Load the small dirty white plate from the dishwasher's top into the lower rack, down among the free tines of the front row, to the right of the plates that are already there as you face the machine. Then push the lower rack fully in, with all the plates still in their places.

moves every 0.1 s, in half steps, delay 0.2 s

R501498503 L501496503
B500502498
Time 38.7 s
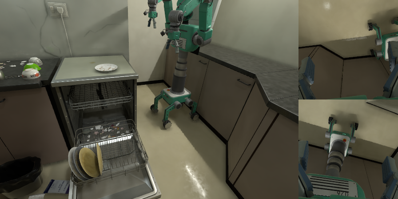C531 R509532641500600500459500591116e546462716 L544558522500600500459500591116e602467573

B500507494
B500514487
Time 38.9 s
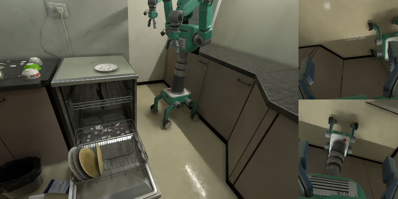C531 R509532641500600500459500591116e546462716 L544558522500600500459500591116e602467573

B499521480
B499528474
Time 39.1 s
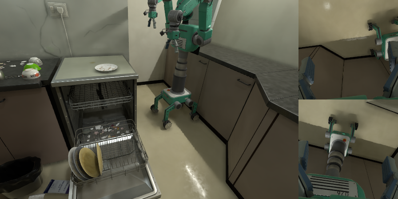C531 R509532641501600500460500592116e547462715 L543557521500600500460500592116e602467572

B500534469
B500540463
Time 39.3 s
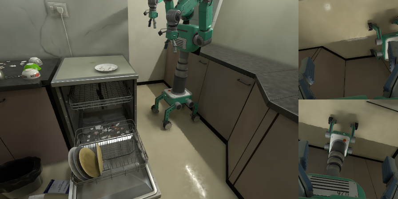C531 R510532640501600500463501593116e550462713 L540557519500600500463500593116e601467568

B500545457
B501551452
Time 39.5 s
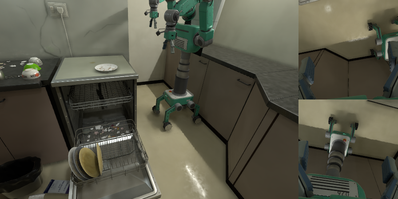C531 R512532637500600500468501595116e555462708 L536557515500600500468500595116e599467561

B501556448
B501559444
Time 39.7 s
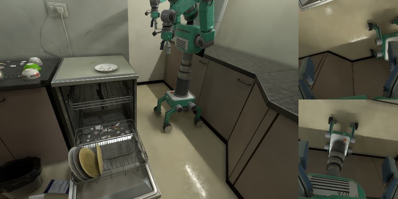C531 R514532634500600500475500597116e562462702 L529558510500600500475500597116e596467553

B501562441
B501566438
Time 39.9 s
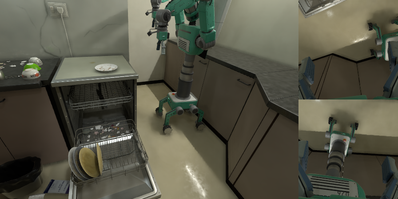C531 R516532630500600500483501598116e569462694 L521558505500600500483500598116e591467542

B502569435
B502571434
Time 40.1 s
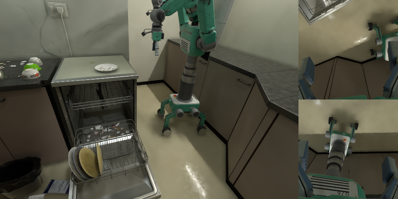C531 R518532625500600500492500600116e577462685 L511558501500600500492500600116e585467532

B502571433
B502571433
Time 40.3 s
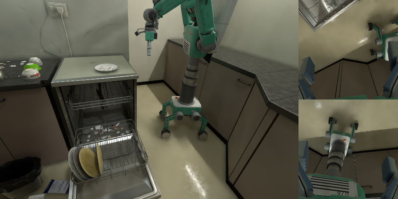C531 R519532620500600499502501600116e584462674 L500557497500600500502500600116e577467520

B502571433
B502571434
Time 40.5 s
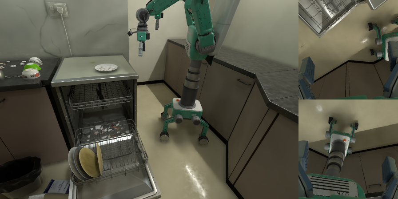C531 R520532614500600500512500599116e590462662 L489558494500600500512500599116e567467510

B502569435
B501566438
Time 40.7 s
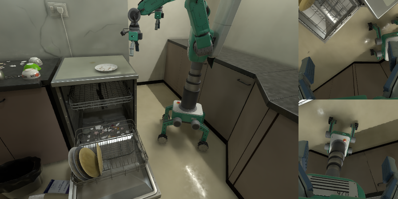C531 R521532608500600500522500597116e595462649 L477558492500600500522500597116e557467500

B501564440
B501559444
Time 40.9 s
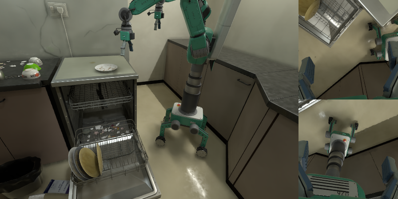C531 R520532602500600500532500595116e598462636 L466558491500600500532500595116e545467491

B501555448
B501550453
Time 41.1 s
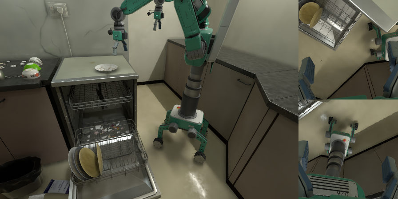C531 R520532598500600500540500592116e601462623 L455558491500600500540500592116e535467484

B501545457
B500540462
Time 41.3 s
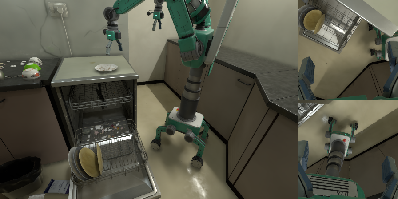C531 R519532594500600500547500588116e602462613 L446558493501600500547500588116e525467480

B499534468
B500527475
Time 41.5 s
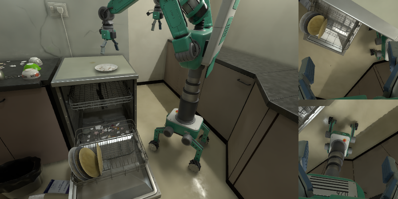C531 R518532591500600500553500585116e602462604 L439558495501600500553500585116e516467476

B500521481
B500514487
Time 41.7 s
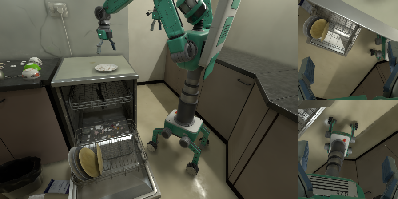C531 R517532588500600500557500582116e602462597 L434558496501600500557500582116e510467474

B500507493
hold
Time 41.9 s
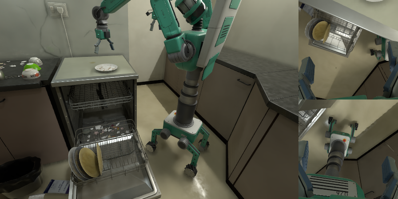C531 R516532587500600500559500581116e601462593 L431558497501600500559500581116e505467473

hold
hold
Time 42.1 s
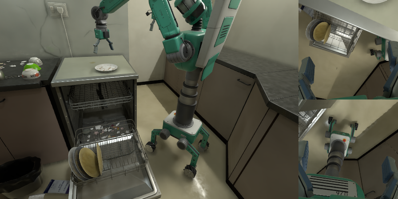C531 R516532586500600500559500581116e601462591 L430558497501600500559500581116e504467472

hold
hold
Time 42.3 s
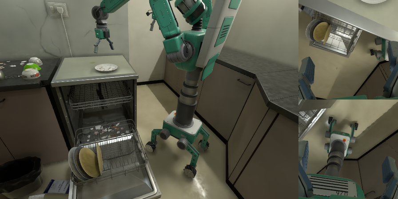C531 R517532587500600500559500581116e601462591 L431558498500600500559500581116e504467472

L501500496503498499500
L503502499506494500500
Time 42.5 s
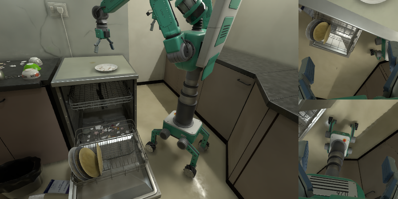C531 R517532587500600500559500581116e601462591 L431558498500600500559500581116e504467472

L504502499509492499500
L504504499511490499500
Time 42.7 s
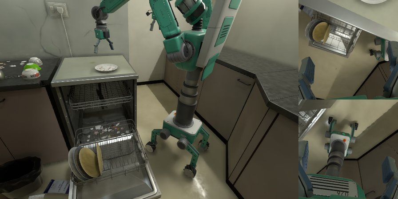C531 R517532587500600500559500581116e601462591 L430558497501600501558499581116e503467472

L504508499515486499500
L506512500520482498500
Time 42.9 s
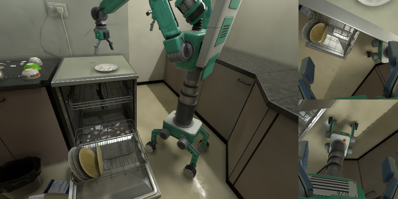C531 R517532587500600500559500581116e601462591 L430559497501600505555495583116e503467470

L507514498524478497500
L505514497527476496460
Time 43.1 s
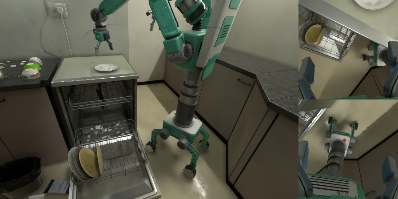C531 R517532587500600500559500581116e601462591 L431560497501599511550489586116e502467467

L505514497528476497460
L505514497528476497460
